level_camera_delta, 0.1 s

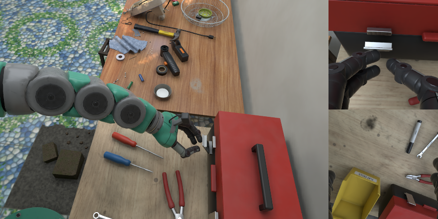R -36 352 -141, 0 100 0, -37 0 93, 126, tips 0 -75 146, 12 74 147, -12 74 147. L 128 560 246, 78 62 -8, -10 0 -100, 7, tips 0 13 146, 12 -12 147, -12 -11 146. Camera 654, 6 84 54, 100 -7 0

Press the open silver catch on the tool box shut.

R500500500 L516487497500500500500t500500499i500501500m500500500
